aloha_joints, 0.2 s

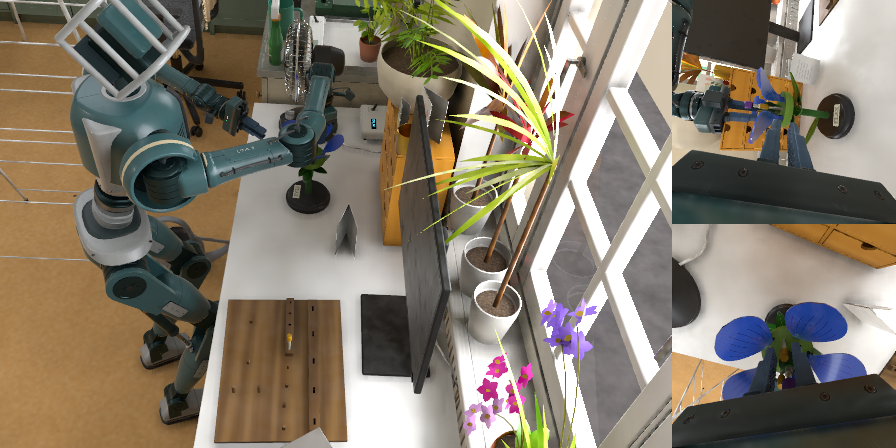R joints 92 6 -89 63 -89 91 53, 539 1 969, 0 0 -100, 7 -100 0, 22. L joints 27 70 -58 130 -140 5 -73, 401 109 946, 54 -80 -24, -14 20 -97, 11. Torso joints 386. Base. Camera -127 -1315 2111, 35 61 -71, 89 -44 6
[0.468, 1.220, -1.018, 2.271, -2.437, 0.080, -1.279, 0.10, 1.597, 0.101, -1.561, 1.098, -1.548, 1.595, 0.926, 0.20, 0.386, 0.000, 0.000, 0.000]

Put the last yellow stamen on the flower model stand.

[0.468, 1.220, -1.017, 2.271, -2.437, 0.080, -1.279, 0.10, 1.630, 0.094, -1.544, 1.082, -1.529, 1.629, 0.919, 0.20, 0.386, 0.000, 0.000, 0.000]
